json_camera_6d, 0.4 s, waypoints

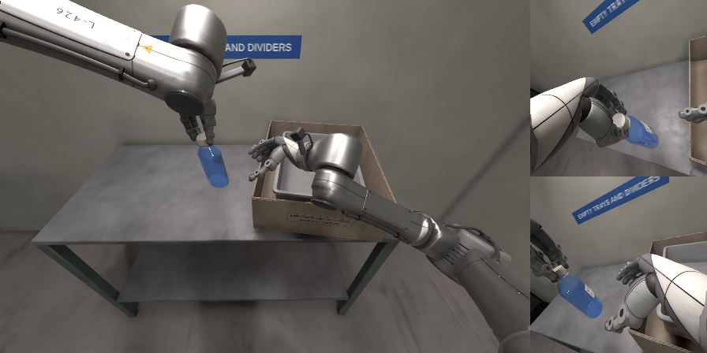R -31 -35 568, -82 42 38, 2 -65 76, 81, tips 11 3 134, 25 99 135, 6 100 135, -11 100 131. L -145 -101 518, 1 75 66, 58 53 -62, 25, tips 15 -27 134, 27 -64 135, 6 -72 135, -12 -61 131. Camera 604, 0 -75 -66
{"right": {"position": [-0.031, -0.035, 0.568], "rotation": [-0.565, -0.631, -0.532, 0.016, -0.653, 0.757], "gripper": 0.081, "thumb": [0.011, 0.003, 0.134], "index": [0.025, 0.099, 0.135], "middle": [0.006, 0.100, 0.135], "ring": [-0.011, 0.100, 0.131]}, "left": {"position": [-0.145, -0.101, 0.518], "rotation": [0.815, -0.388, 0.431, 0.580, 0.534, -0.616], "gripper": 0.025, "thumb": [0.015, -0.027, 0.134], "index": [0.027, -0.064, 0.135], "middle": [0.006, -0.072, 0.135], "ring": [-0.012, -0.061, 0.131]}}

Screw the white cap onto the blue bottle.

{"right": {"position": [-0.039, -0.035, 0.568], "rotation": [-0.565, -0.631, -0.532, 0.017, -0.653, 0.757], "gripper": 0.081, "thumb": [0.011, 0.002, 0.134], "index": [0.025, 0.099, 0.135], "middle": [0.006, 0.100, 0.135], "ring": [-0.011, 0.100, 0.131]}, "left": {"position": [-0.072, -0.104, 0.506], "rotation": [0.457, -0.580, 0.675, 0.890, 0.298, -0.346], "gripper": 0.010, "thumb": [0.019, -0.064, 0.119], "index": [0.022, -0.045, 0.126], "middle": [0.006, -0.056, 0.129], "ring": [-0.011, -0.061, 0.131]}}
